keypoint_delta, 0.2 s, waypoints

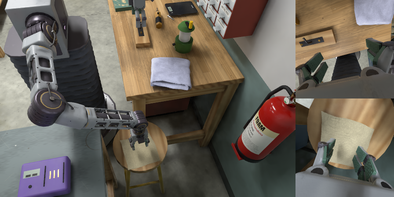R -39 1087 529, -1 100 0, 95 1 30, 62. L -43 658 1031, 0 100 0, 21 0 -98, 112. Camera 1798, 1 79 61, 100 -1 0

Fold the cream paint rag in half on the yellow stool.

R501530495500500500500500500 L500500500500500500500500500
